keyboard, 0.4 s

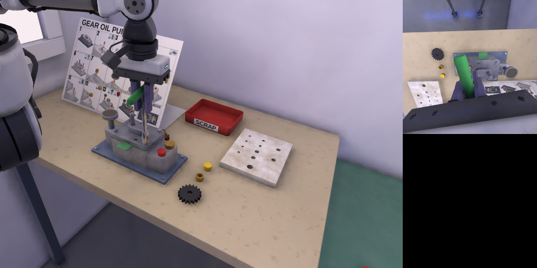R -111 322 549, -1 100 -1, -96 -1 28, 16. Base. Camera 517, 4 58 81, 100 -7 0

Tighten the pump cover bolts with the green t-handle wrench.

> f2 x16
